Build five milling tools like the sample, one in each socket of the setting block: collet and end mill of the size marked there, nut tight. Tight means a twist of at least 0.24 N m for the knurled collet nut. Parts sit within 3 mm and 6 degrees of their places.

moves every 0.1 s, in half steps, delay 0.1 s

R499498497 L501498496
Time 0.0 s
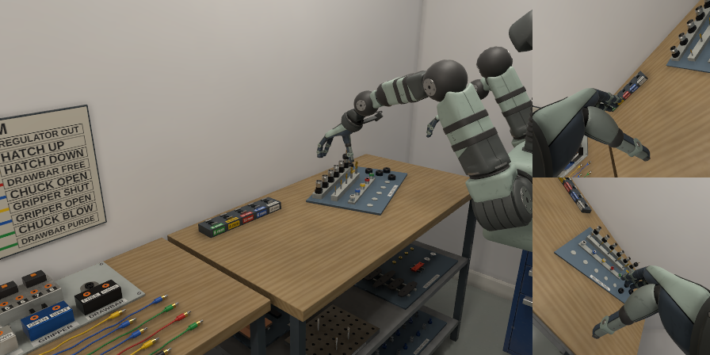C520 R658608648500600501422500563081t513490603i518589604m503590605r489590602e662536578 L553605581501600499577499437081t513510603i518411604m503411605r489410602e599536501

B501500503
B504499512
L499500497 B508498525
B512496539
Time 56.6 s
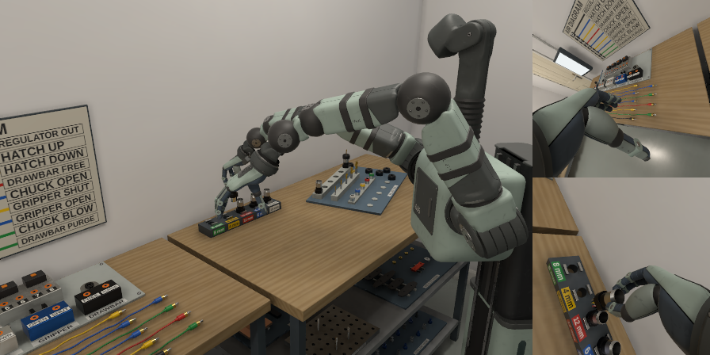C520 R465641619501600500408501540017t513524604i520554605m505553606r492536547e545569573 L485605483501600500600499501081t513510603i518411604m503411605r489410602e572536451

R480550481502502501500
R493536492
R503516497
hold
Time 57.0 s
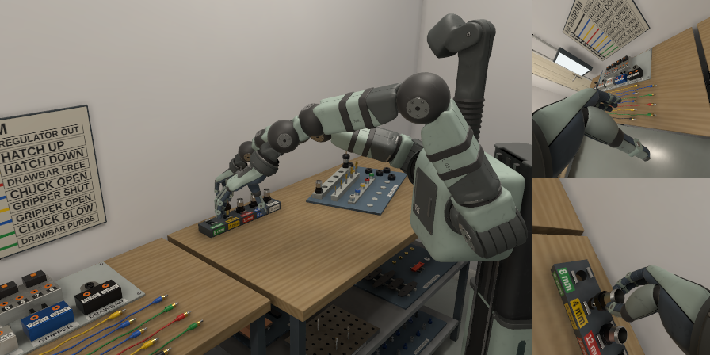C520 R460651616501600501409501541017t513524604i520554605m505553606r492536547e541578572 L485605483501600500600499501081t513510603i518411604m503411605r489410602e572536451

R504496495
hold
hold
hold
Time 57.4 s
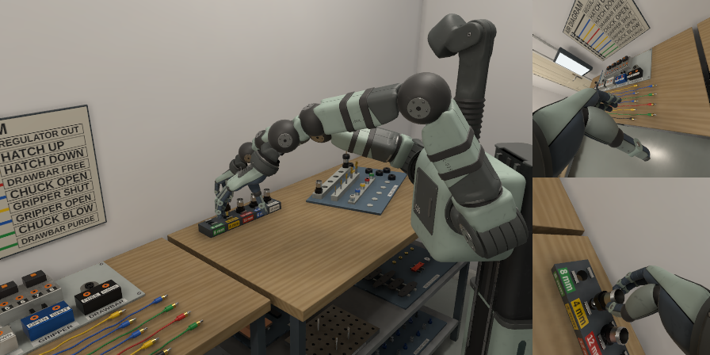C520 R460652615501600501409500541017t513524604i520554605m505553606r492536547e541578572 L486605483501600500600499501081t513510603i518411604m503411605r489410602e572536451

hold
hold
R504496498
hold
R506496499
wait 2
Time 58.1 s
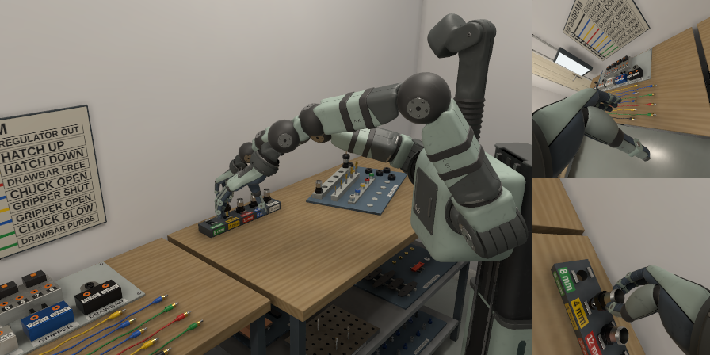C520 R460652616501600501409500541017t513524604i520554605m505553606r492536547e541578572 L486605483501600500600499501081t513510603i518411604m503411605r489410602e572536451

hold
R503504500
R502512501
R502516501
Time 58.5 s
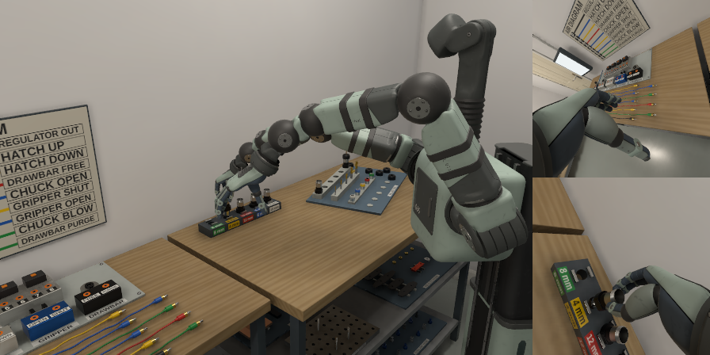C520 R460652616501600501409500541017t513524604i520554605m505553606r492536547e541578572 L486605483501600500600499501081t513510603i518411604m503411605r489410602e572536451

R501510498
R504512495
R504514495
R504516495
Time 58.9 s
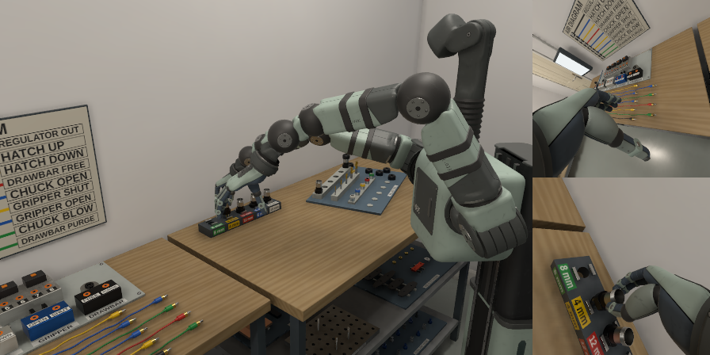C520 R460656616501600501409500541017t513524604i520554605m505553606r492536547e540581573 L485605483501600500600499501081t513510603i518411604m503411605r489410602e572536451

R504512498
R505508497
hold
hold
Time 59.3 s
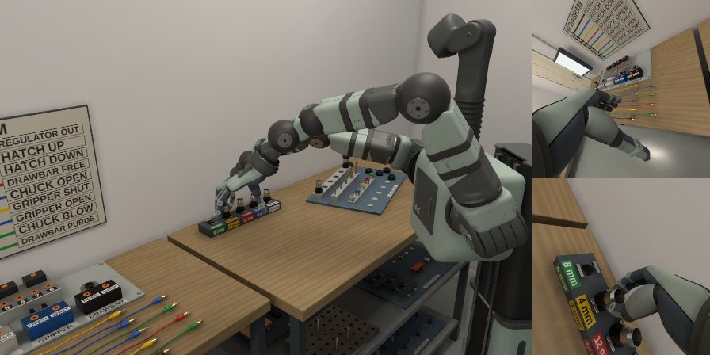C520 R460659616501600501409500541017t513524604i520554605m505553606r492536547e540583573 L486605483501600500600499501081t513510603i518411604m503411605r489410602e572536451

R504498498
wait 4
Rt500509498i499496499m500495499
Rt499500500i500499500m500499500
Rt500499500i500501500m500501500
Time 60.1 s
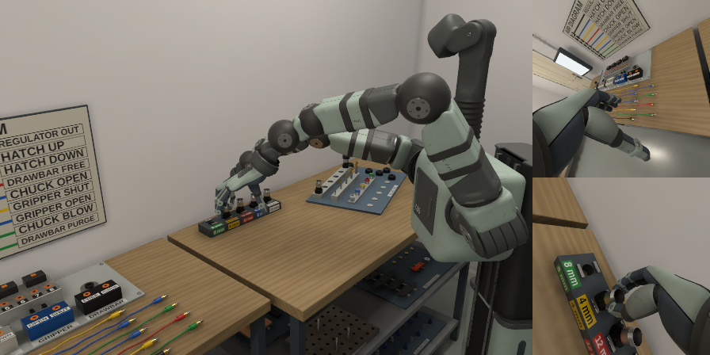C520 R460659616501600501409500541018t513523604i520555605m506554606r492536547e540583573 L486605483501600500600499501081t513510603i518411604m503411605r489410602e572536451

hold
Rt500500499i500501500m500501500
Rt500499500i500501500m500501500
Rt500495500i500505500m500505500
Rt500492500i499509499m500509499r500499504
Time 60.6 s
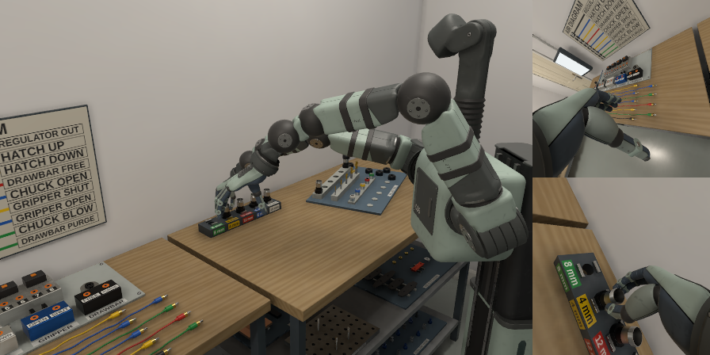C520 R460659616501600501409500541022t513521604i520557606m506555606r492536547e540583573 L486605483501600500600499501081t513510603i518411604m503411605r489410602e572536451

Rt500494500i499507500r500498505
Ri500503500r500498506
Rr500499505
hold
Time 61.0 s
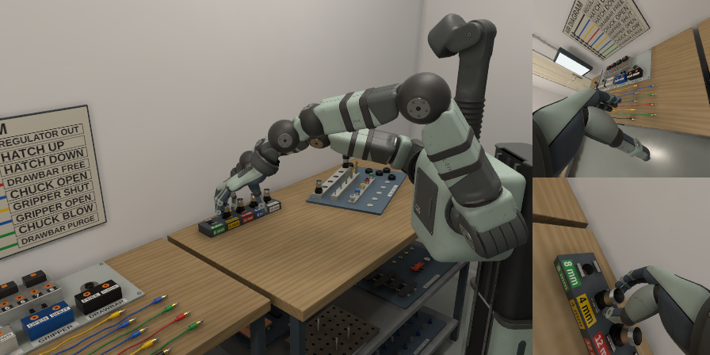C520 R461659616501600501409500541037t513515604i520565605m506564605r492534552e540583573 L486605483501600500600499501081t513510603i518411604m503411605r489410602e572536451

Rr500500502
hold
hold
R503480497
R504460498t500498500i500502500m500502500
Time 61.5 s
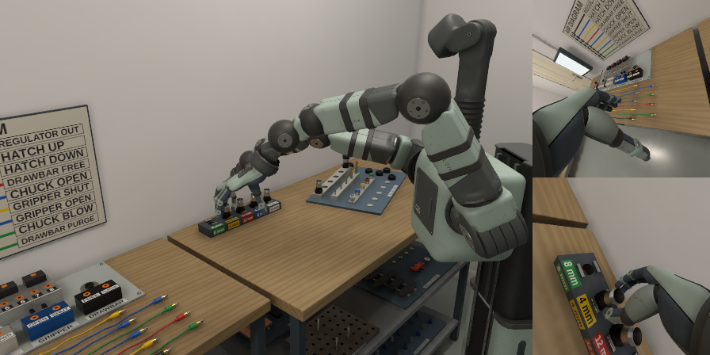C520 R460659616501600501409500541037t513514604i520564605m506564605r492534555e540583573 L486605483501600500600499501081t513510603i518411604m503411605r489410602e572536451

R516446505500498500500t500497500i500503500m500503500
R531446515500496500500i500503500e511466499
R557462531500494500500
R584480545500492500500
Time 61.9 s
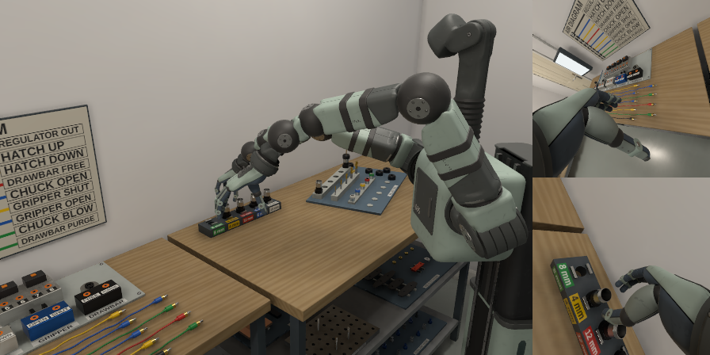C520 R463650618501600501408500540042t513512604i520567605m506567605r492534555e542576573 L486605483501600500600499501081t513510603i518411604m503411605r489410602e572536451

R603494558500490500500
R609496563499488502500
R612498565497486500500
R612498565498488499500
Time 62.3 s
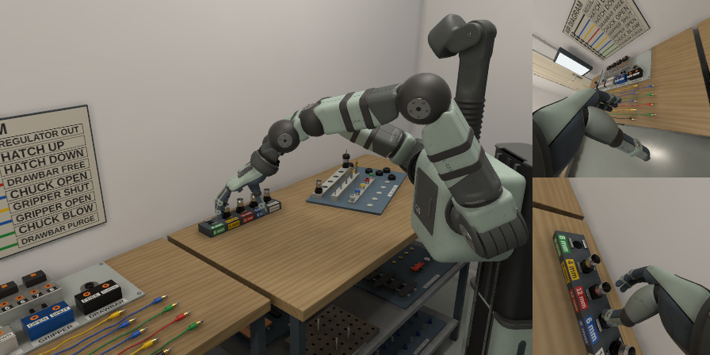C520 R482648629500600501406500533043t513511604i520567605m506567605r492534555e547567577 L486605483501600500600499501081t513510603i518411604m503411605r489410602e572536451

R612498562500488500500
R612496562500488500500
R613496564500488500500e538502564
R612498565500488500500
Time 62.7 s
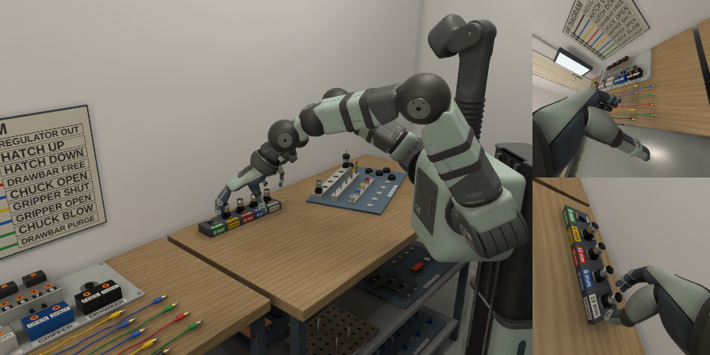C520 R505648643500600501403500525043t513511604i520567605m506567605r492534555e554563589 L486605483501600500600499501081t513510603i518411604m503411605r489410602e572536451

R612498565500488500500
R610498564500486500500
R612498565500488500500
R607498561500488500500
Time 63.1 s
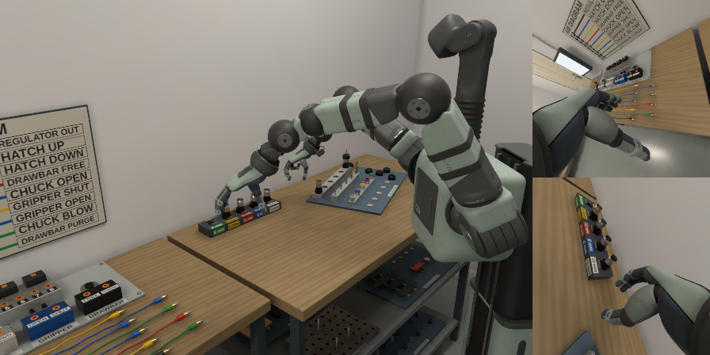C520 R529648657500600501401500516043t513511604i520567605m506567605r492534555e565565603 L486605483501600500600499501081t513510603i518411604m503411605r489410602e572536451

R592502552500490500500e572520561
R569510538500492500500e562520548
R540518520e537520530
R518520507
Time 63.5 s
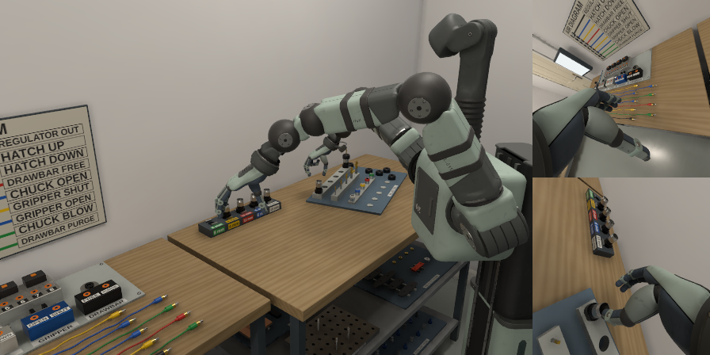C520 R547649669500600501400500509043t513511604i520567605m506567605r492534555e579568615 L486605483501600500600499501081t513510603i518411604m503411605r489410602e572536451

R504512501
R501504498
R503498497500500500500
hold
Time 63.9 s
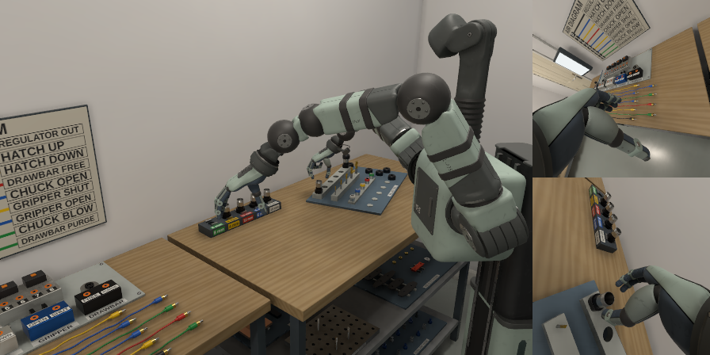C520 R549652670500600501400500508043t513511604i520567605m506567605r492534555e581571617 L485605483501600500600499501081t513510603i518411604m503411605r489410602e572536451

hold
R501498498
hold
hold
hold
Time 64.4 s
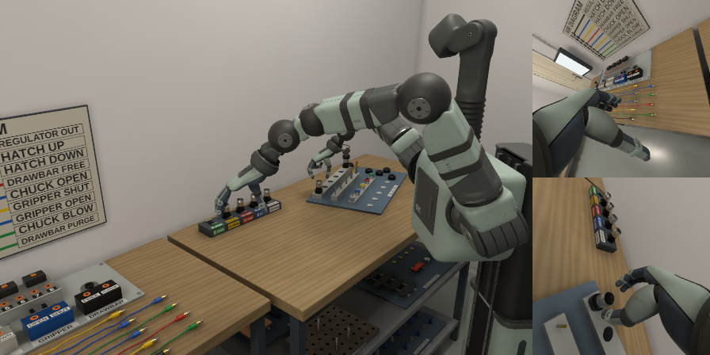C520 R550652670500600501400500508043t513511604i520567605m506567605r492534555e581571617 L486605483501600500600499501081t513510603i518411604m503411605r489410602e572536451

hold
hold
R500498497
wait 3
R503514497
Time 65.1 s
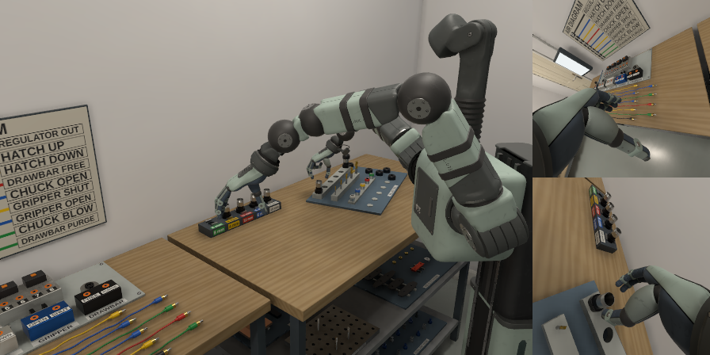C520 R549652670500600501400500508043t513511604i520567605m506567605r492534555e581571617 L486605483501600500600499501081t513510603i518411604m503411605r489410602e572536451

R500528497
R501534498
R501526498
R503516497
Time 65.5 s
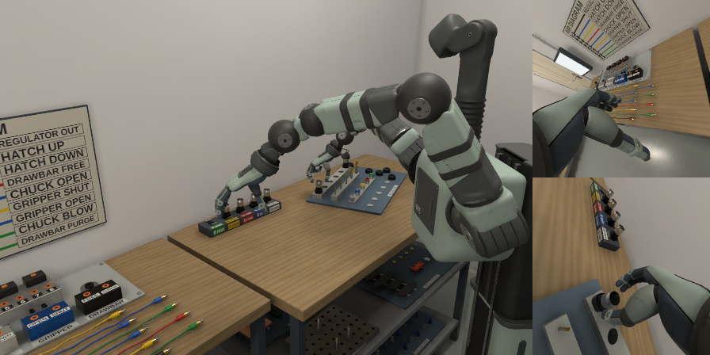C520 R549657670500600501400500508043t513511604i520567605m506567605r492534555e581573618 L486605483501600500600499501081t513510603i518411604m503411605r489410602e572536451

hold
hold
R503496497t500503500i500498500m500498500
Rt500506500i500495500m500495500
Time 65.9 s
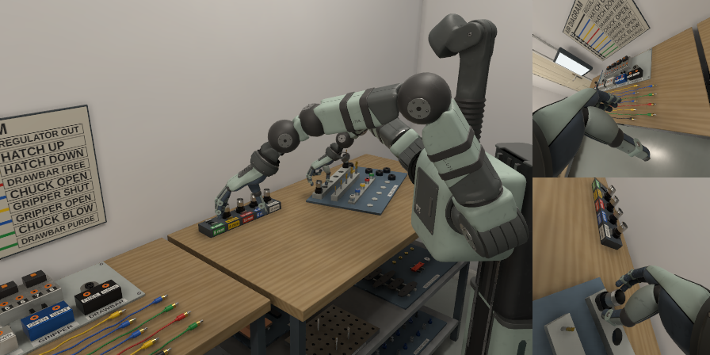C520 R549659670500600501400500508043t513511604i520567605m506567605r492534555e581575619 L486605483501600500600499501081t513510603i518411604m503411605r489410602e572536451

hold
Rt500504500i500495500m500495500
Rt500504500i500495500m500495500
Ri500495500m500495500
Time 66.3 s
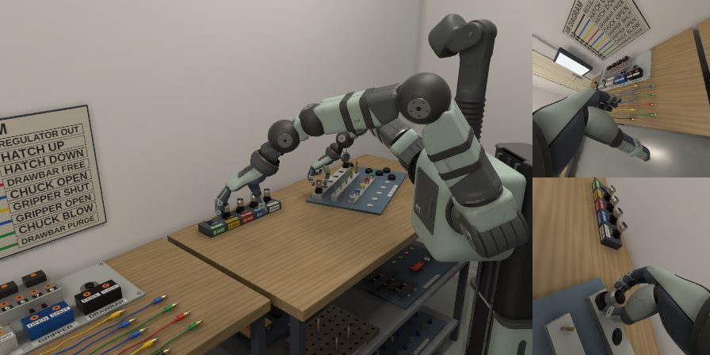C520 R549659670500600501400500508030t513518604i520561605m506560605r492534555e581575619 L486605483501600500600499501081t513510603i518411604m503411605r489410602e572536451

Rt500504500i500495500m500495500
Rt500504500i500495500m500495500
Rt500504500i500495500m500495500
Rt500504500i500495500m500501500
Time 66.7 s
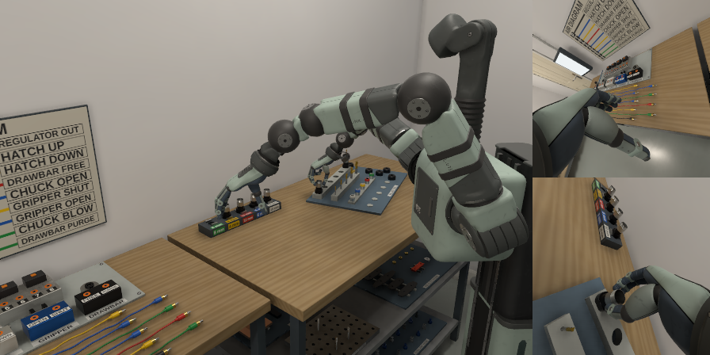C520 R549659670500600501400500508022t513521604i520555605m506556605r492534555e581575619 L486605483501600500600499501081t513510603i518411604m503411605r489410602e572536451

Rt500501500i500499500m500499500
Rt500508498i499497499m499495498r500500499
Rt501515496i498493498m499491497r500500497
Rt501514496m500493497
Rt501514496i499492497m500492497r500500498
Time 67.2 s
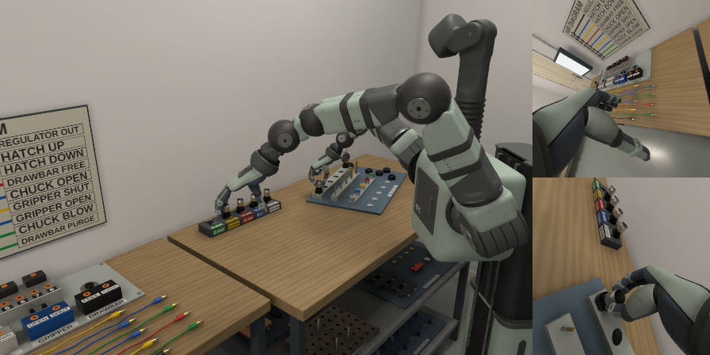C520 R549659670500600501400500508018t513523604i520554606m505554605r492534553e581575619 L486605483501600500600499501081t513510603i518411604m503411605r489410602e572536451

Rr500500498
Rt501515496r500500498
Ri499492498r500500498
Rt501516495r500500498
R503494497i498491498m500492497r500501498
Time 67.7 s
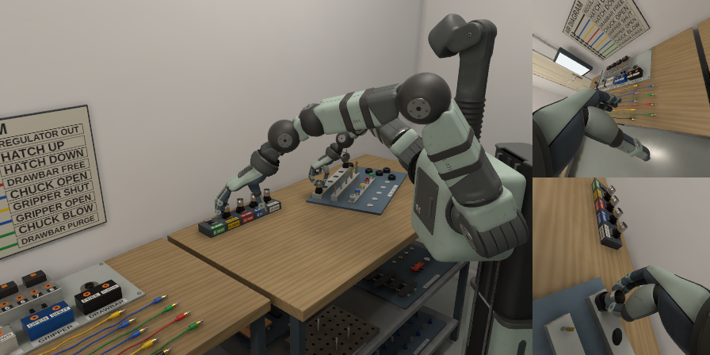C520 R549659670500600501400500508018t513524604i520553605m505554605r492534550e581575619 L486605483501600500600499501081t513510603i518411604m503411605r489410602e572536451

R503480497t501516495i498491497r500501498
R501460498
R498436496t501518494i498490497m500490497r500501499
R490424490t501519493m499490496r500501499
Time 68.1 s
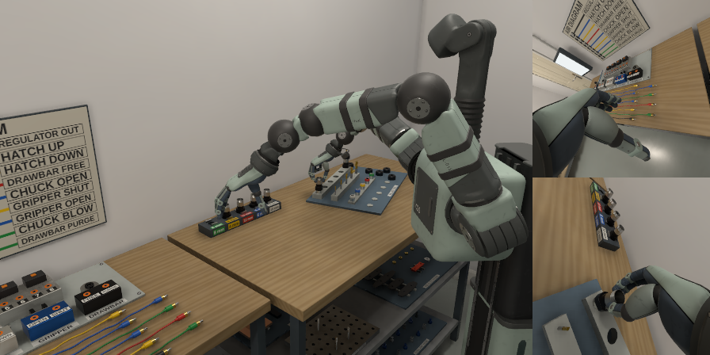C520 R549654670500600501400500508018t513524604i520553605m505554605r492535548e581573618 L486605484501600500600499501081t513510603i518411604m503411605r489410602e572536451

R469432475500502500500
R446452459500506500500r500501499
R419472444500508500500
R402482433500510500500
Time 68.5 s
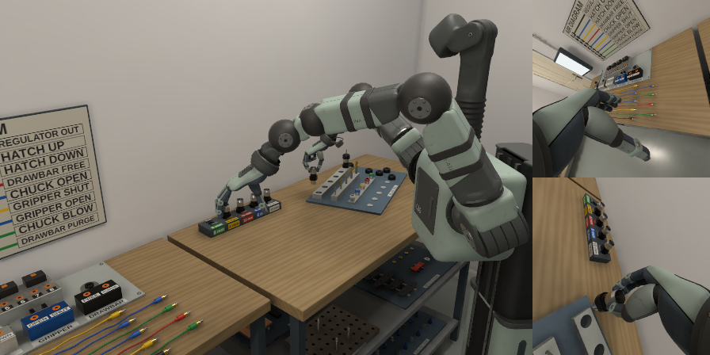C520 R541643664500600501401500511017t512524604i519553606m504554606r492536547e577564611 L486605483501600500600499501081t513510603i518411604m503411605r489410602e572536451

R394486427500510500500i499489496
R397486427501510498500
R397486427500510500500
R396486428500510500500
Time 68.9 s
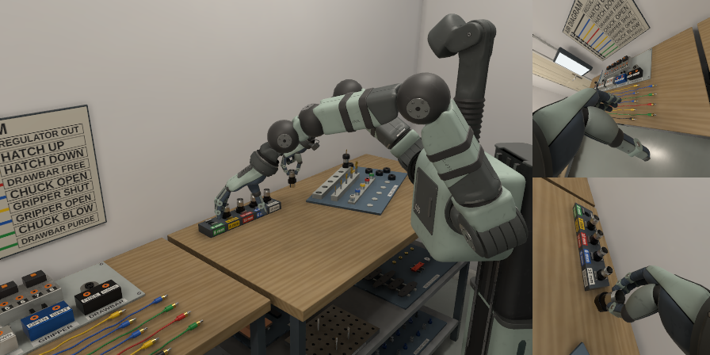C520 R518641650501600501402501518017t512524604i520553605m504554605r492536547e564559597 L485605483501600500600499501081t513510603i518411604m503411605r489410602e572536451

R396490428500510500500
R393492429502512501500
R394494427502512501500
R394494427502510501500
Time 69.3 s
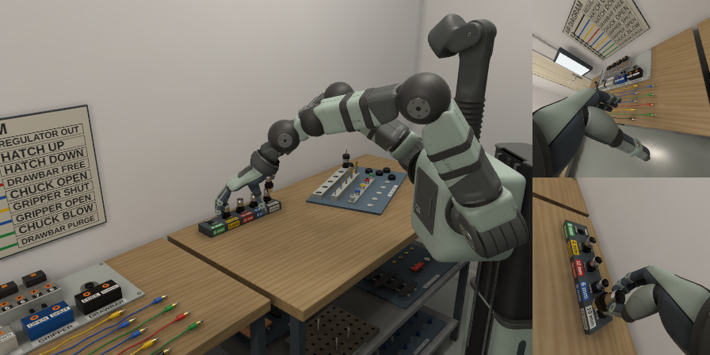C520 R495639635501600500403500526017t512524604i520553605m504554605r492536547e554559583 L486605483501600500600499501081t513510603i518411604m503411605r489410602e572536451

R396496428500510500500
R397496430500510500500
R397496430502510501500
R396496428502510501500
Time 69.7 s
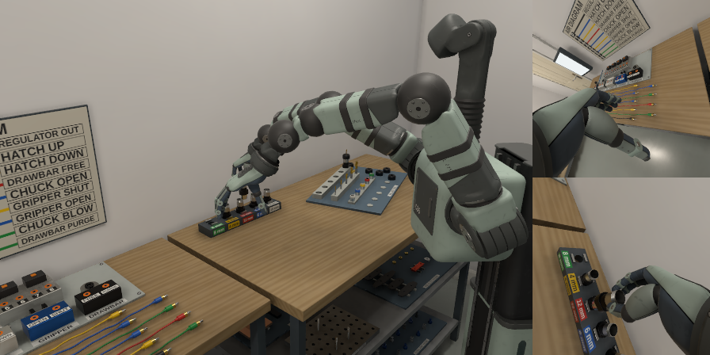C520 R473639620501600500406501533017t512524604i520553605m504554605r492536547e548564574 L486605483501600500600499501081t513510603i518411604m503411605r489410602e572536451

R402502433502510501500
R413512439502510501500t503519494
R434534454
R456552469500504500500
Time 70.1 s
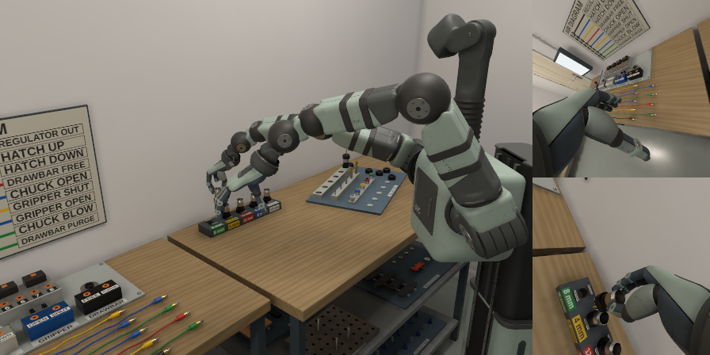C520 R451643606501600501408501539017t512524604i520553605m504554605r492536547e540580571 L485605483501600500600499501081t513510603i518411604m503411605r489410602e572536451

R480550484
R495536491
R502516494500500503500
hold
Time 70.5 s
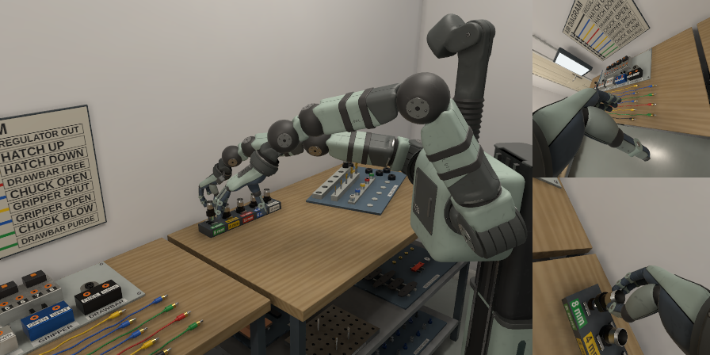C520 R448652604501600500409501541017t512524604i520553605m504554605r492536547e539589573 L486605483501600500600499501081t513510603i518411604m503411605r489410602e573536451

hold
hold
hold
hold
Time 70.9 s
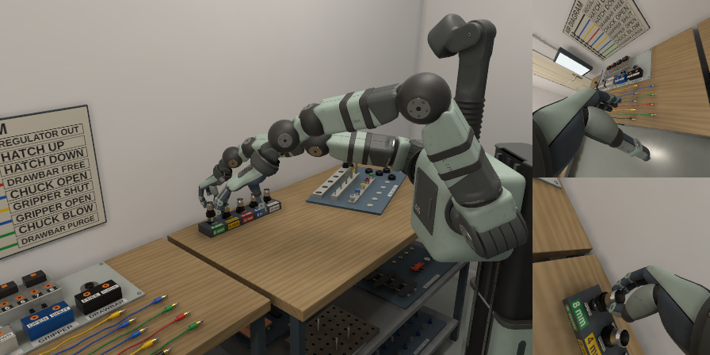C520 R448652604501600500409500541017t512524604i520553605m504554605r492536547e539589573 L486605483501600500600499501081t513510603i518411604m503411605r489410602e572536451

R507496498
R510496498
hold
hold
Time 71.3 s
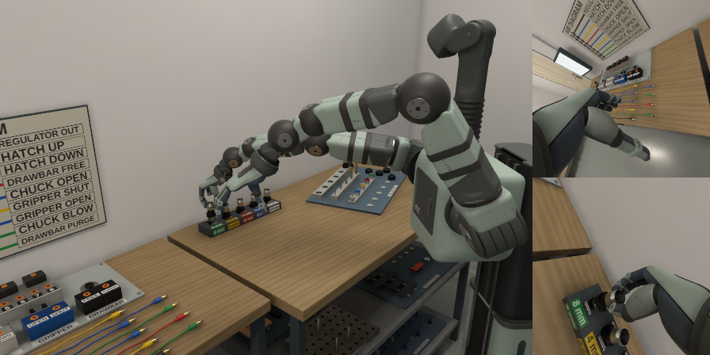C520 R448652604501600500409501541017t512524604i520553605m504554605r492536547e539589573 L486605483501600500600499501081t513510603i518411604m503411605r489410602e572536451

hold
hold
hold
hold
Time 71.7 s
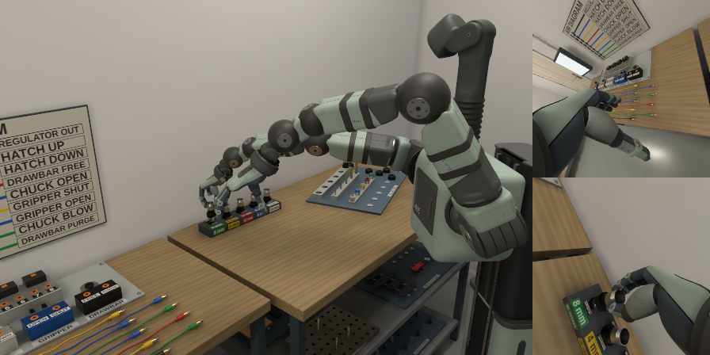C520 R448652604501600500409500541017t512524604i520553605m504554605r492536547e539588572 L485605483501600500600499501081t513510603i518411604m503411605r489410602e572536451

R503502497500504500500
R501508496500508500500t504519494i498489496m501491496
R501512496
R503510497
R505510497502500501500
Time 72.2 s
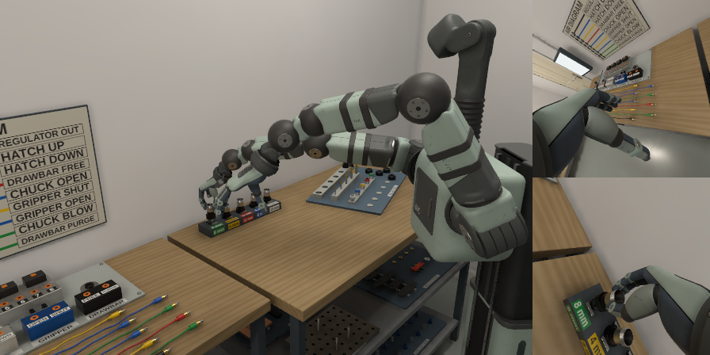C520 R447655604501600500410501544017t513523604i521552605m506554605r492536547e538592573 L485605483501600500600499501081t513510603i518411604m503411605r489410602e572536451

R508516496
R507522495
R507528495
Rm499493498
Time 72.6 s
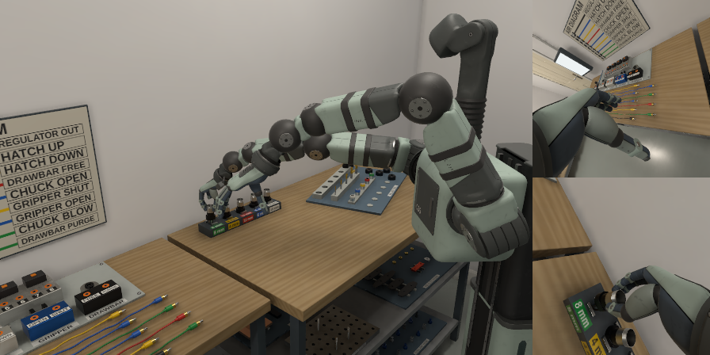C520 R448655604499600501410499544017t513523604i520552605m506553604r492536547e538592572 L486604483501600500600499501081t513510603i518411604m503411605r489410602e572536451

hold
hold
hold
hold
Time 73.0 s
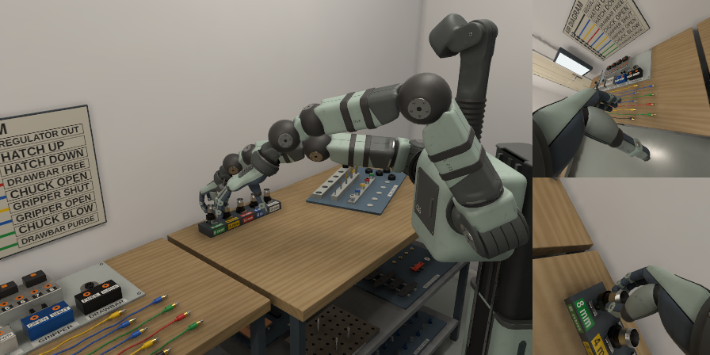C520 R448657604500600501410499544017t513523604i520551605m505553605r492536547e538593572 L486605483501600500600499501081t513510603i518411604m503411605r489410602e572536451

hold
hold
R505506497
R505500497
R505494497t502521493i498491497m501492497
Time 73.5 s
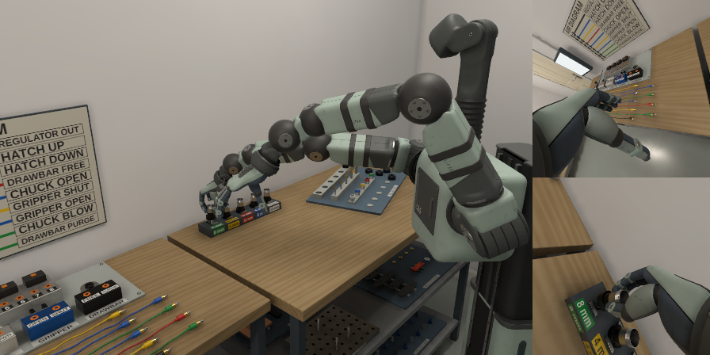C520 R448657604500600501410499544017t513523604i520551605m505553605r492536547e538593572 L486605483501600500600499501081t513510603i518411604m503411605r489410602e572536451

R505490497
hold
R508492496
hold
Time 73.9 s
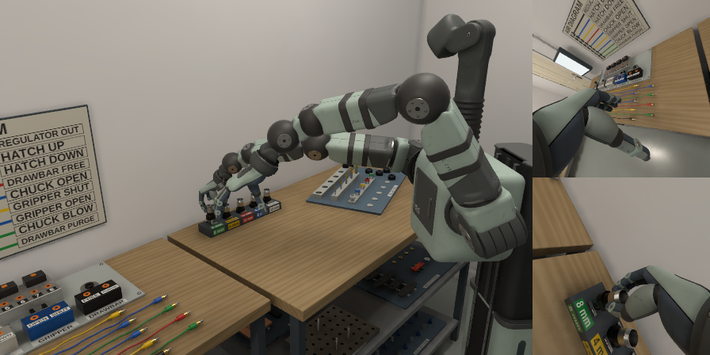C520 R448657604501600501410500544017t513523604i520552605m506554605r492536547e538592572 L485605483501600500600499501081t513510603i518411604m503411605r489410602e572536451

hold
hold
hold
hold
hold
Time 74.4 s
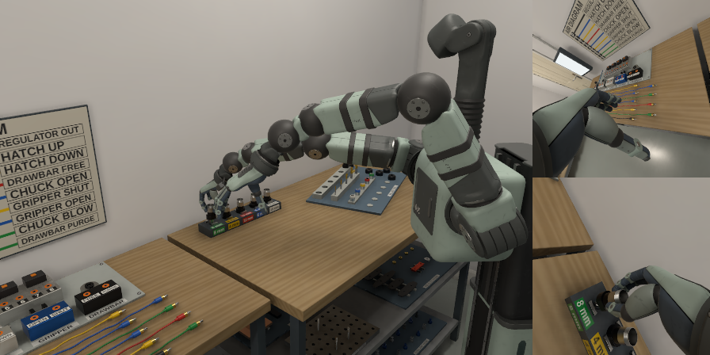C520 R448656604501600501410500544017t513523604i520552605m506554605r492536547e538591572 L485605483501600500600499501081t513510603i518411604m503411605r489410602e572536451

hold
hold
hold
R504494495
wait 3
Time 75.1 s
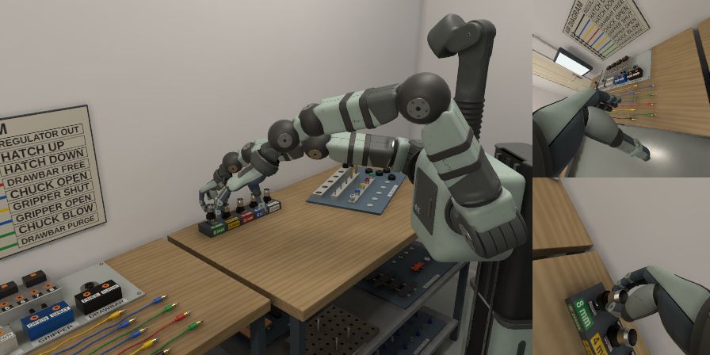C520 R448656604500600501410500544017t513523604i520552605m506554605r492536547e538591572 L486605483501600500600499501081t513510603i518411604m503411605r489410602e572536451

R506496499500502500500
R506496499500506500500
R506496499500506500500
R504498498500504500500
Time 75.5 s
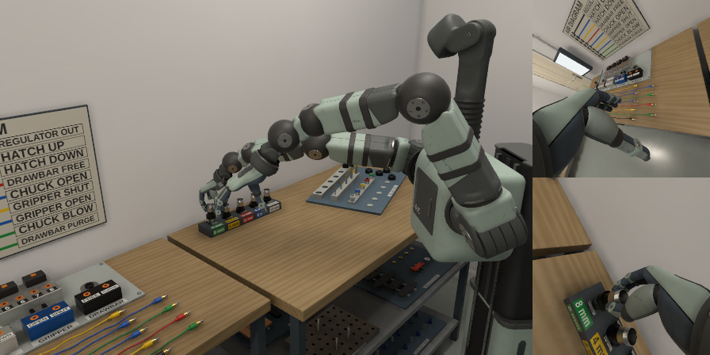C520 R448656604501600500411500546017t513523604i520552605m506554605r492536547e538591572 L486605483501600500600499501081t513510603i518411604m503411605r489410602e572536451

R504502498
R505506497
R505508497
R505512494
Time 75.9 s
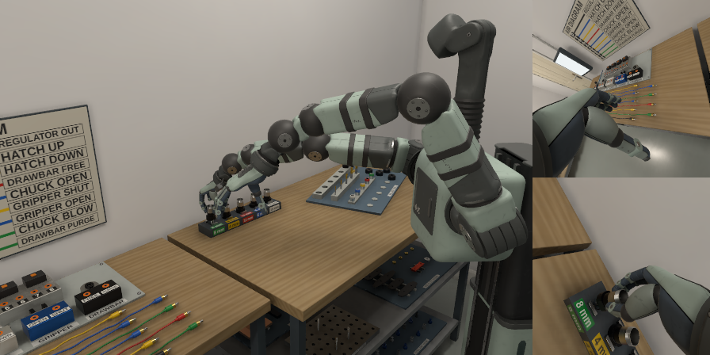C520 R448657605501600500412500547017t513523604i520552605m506554605r492536547e538592572 L486605483501600500600499501081t513510603i518411604m503411605r489410602e572536451

R505514494
R505512491
R505506494
hold
